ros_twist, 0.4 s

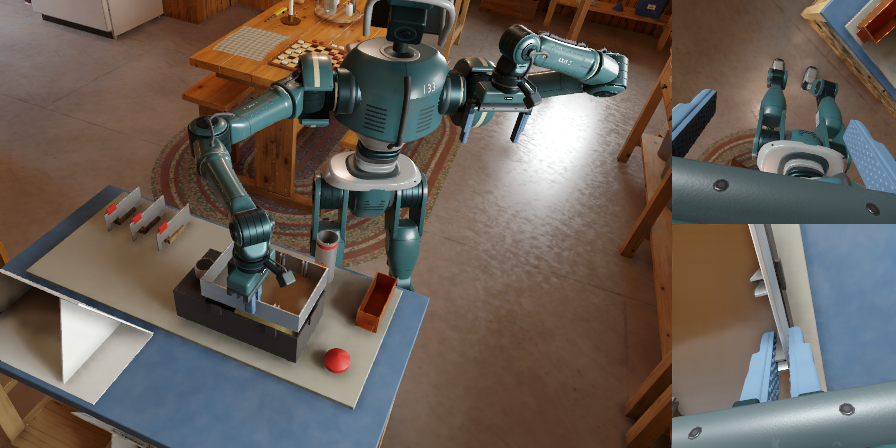R 546 -380 163, 0 0 -100, 86 -50 0, 10. L 317 148 418, 0 0 -100, 0 -100 0, 110. Base. Camera 1257 -388 1000, -74 17 -65, 14 99 9

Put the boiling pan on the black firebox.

right_twist: {linear: {x: 0.000, y: 0.000, z: -0.012}, angular: {x: 0.00, y: 0.01, z: 0.00}}
right_gripper: {position: 0.000}
left_twist: {linear: {x: 0.000, y: 0.000, z: 0.000}, angular: {x: 0.00, y: 0.00, z: 0.00}}
left_gripper: {position: 0.110}
cmd_vel: {linear: {x: 0.000, y: 0.000}, angular: {z: 0.000}}
